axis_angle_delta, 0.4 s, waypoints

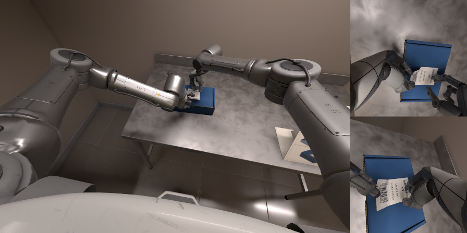R 753 -19 100, -22 -25 -94, 63 70 -33, 25, tips 15 32 134, 25 73 136, 6 73 137, -11 43 72. L 662 14 114, 66 -61 -44, 24 -39 89, 19, tips 15 -32 135, 25 -66 134, 6 -68 135, -11 -43 71. Base. Camera 128 13 677, 57 10 -81, 17 -99 0

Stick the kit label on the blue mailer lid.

right position: -2.9 0.1 -0.7; rotation: -0.39 0.92 0.06 0.7; gripper: 2.8; thumb: 0.0 -0.1 -0.1; index: 0.3 0.8 0.1; middle: 0.1 -0.3 -0.1; ring: 0.0 0.0 -0.1
left position: 0.1 0.0 0.0; rotation: 0.32 -0.30 0.90 0.1; gripper: 2.1; thumb: 0.0 0.0 0.0; index: 0.1 -0.3 0.1; middle: 0.1 -0.1 0.1; ring: 0.0 0.0 0.0
base: 0.0 0.0 0.0
